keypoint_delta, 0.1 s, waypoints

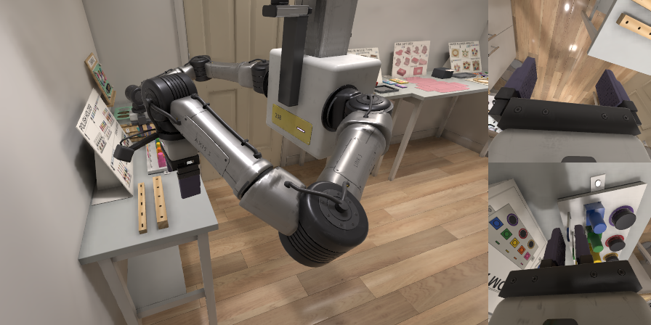R -448 510 1068, 2 100 1, 94 -3 34, 18. L -129 316 443, 0 100 0, -47 0 88, 94. Base. Camera 601, 0 53 85, 100 0 0

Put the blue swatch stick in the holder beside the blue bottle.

R528466510462501486537500514 L500500500 B500500500
